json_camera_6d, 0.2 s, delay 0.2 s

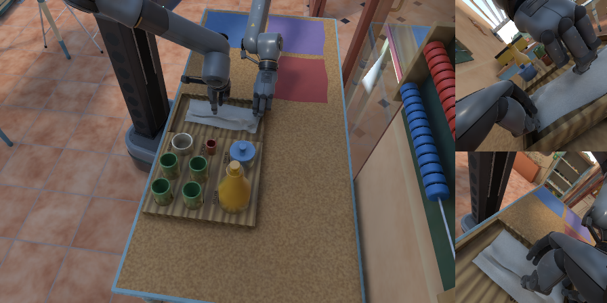R -38 -153 1064, -3 71 70, 15 -69 71, 31, tips 16 23 124, 26 70 125, 6 70 125, -13 40 67. L 103 -139 1094, -4 77 64, 13 -63 76, 9, tips 18 -33 124, 24 -58 125, 6 -59 124, -13 -40 67. Base. Camera 836, 0 -59 -81
{"right": {"position": [-0.038, -0.153, 1.064], "rotation": [-0.988, -0.129, 0.084, 0.150, -0.691, 0.707], "gripper": 0.031, "thumb": [0.016, 0.023, 0.124], "index": [0.026, 0.070, 0.125], "middle": [0.006, 0.070, 0.125], "ring": [-0.013, 0.040, 0.067]}, "left": {"position": [0.103, -0.139, 1.094], "rotation": [-0.991, -0.112, 0.071, 0.126, -0.632, 0.764], "gripper": 0.009, "thumb": [0.018, -0.033, 0.124], "index": [0.024, -0.058, 0.125], "middle": [0.006, -0.059, 0.124], "ring": [-0.013, -0.040, 0.067]}, "base": [0.000, 0.000, 0.000]}

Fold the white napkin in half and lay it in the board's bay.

{"right": {"position": [-0.013, -0.136, 1.069], "rotation": [-0.988, -0.125, 0.088, 0.151, -0.704, 0.694], "gripper": 0.031, "thumb": [0.016, 0.023, 0.124], "index": [0.026, 0.070, 0.125], "middle": [0.006, 0.070, 0.125], "ring": [-0.013, 0.040, 0.067]}, "left": {"position": [0.104, -0.136, 1.096], "rotation": [-0.991, -0.112, 0.070, 0.125, -0.631, 0.766], "gripper": 0.010, "thumb": [0.017, -0.032, 0.124], "index": [0.025, -0.058, 0.125], "middle": [0.006, -0.059, 0.124], "ring": [-0.013, -0.040, 0.067]}, "base": [0.000, 0.000, 0.000]}
